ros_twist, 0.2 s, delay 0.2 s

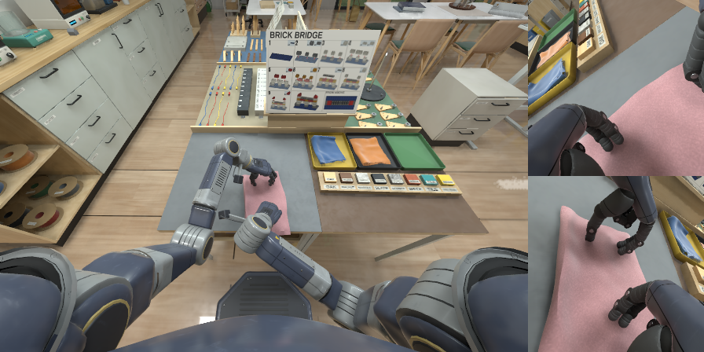R 351 0 16, 2 0 -100, 92 -38 1, 50, tips 15 14 124, 23 79 126, 6 79 125, -10 40 66, -21 39 60. L 517 7 15, 1 -1 -100, -13 99 -1, 50, tips 15 -14 125, 23 -79 125, 6 -80 125, -10 -40 66, -22 -39 59. Base. Head 0 54. Camera 105 0 644, 58 0 -81, 0 -100 0

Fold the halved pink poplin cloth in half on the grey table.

right_twist: {linear: {x: 0.000, y: 0.000, z: 0.000}, angular: {x: 0.00, y: 0.00, z: 0.00}}
right_gripper: {position: 0.051}
right_thumb: {thumb_x: -0.005, thumb_y: -0.001, thumb_z: 0.005}
right_index: {index_x: 0.000, index_y: 0.000, index_z: 0.000}
right_middle: {middle_x: 0.000, middle_y: 0.000, middle_z: 0.000}
right_ring: {ring_x: 0.000, ring_y: 0.000, ring_z: 0.000}
right_little: {little_x: 0.000, little_y: 0.000, little_z: 0.000}
left_twist: {linear: {x: 0.000, y: 0.000, z: 0.000}, angular: {x: 0.01, y: 0.00, z: -0.01}}
left_gripper: {position: 0.050}
left_thumb: {thumb_x: -0.002, thumb_y: 0.003, thumb_z: -0.005}
left_index: {index_x: 0.000, index_y: 0.000, index_z: 0.000}
left_middle: {middle_x: 0.000, middle_y: 0.000, middle_z: 0.000}
left_ring: {ring_x: 0.000, ring_y: 0.000, ring_z: 0.000}
left_little: {little_x: 0.000, little_y: 0.000, little_z: 0.000}
cmd_vel: {linear: {x: 0.000, y: 0.000}, angular: {z: 0.00}}
head: {pan: 0.00, tilt: 0.00}
